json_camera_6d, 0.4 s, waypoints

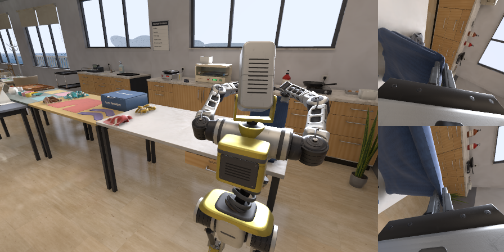R 674 -191 1332, 43 18 89, 25 -97 7, 8. L 496 -229 1427, 43 17 88, 25 -97 7, 8. Base. Camera 1448, 1 -93 -37
{"right": {"position": [0.674, -0.191, 1.332], "rotation": [-0.868, -0.188, 0.460, 0.248, -0.966, 0.072], "gripper": 0.008}, "left": {"position": [0.496, -0.229, 1.427], "rotation": [-0.866, -0.194, 0.461, 0.252, -0.966, 0.067], "gripper": 0.008}, "base": [0.000, 0.000, 0.000]}

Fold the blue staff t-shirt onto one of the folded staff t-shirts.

{"right": {"position": [0.650, -0.171, 1.294], "rotation": [-0.868, -0.184, 0.460, 0.264, -0.958, 0.114], "gripper": 0.007}, "left": {"position": [0.472, -0.210, 1.388], "rotation": [-0.866, -0.190, 0.463, 0.268, -0.957, 0.109], "gripper": 0.008}, "base": [0.000, 0.000, 0.000]}
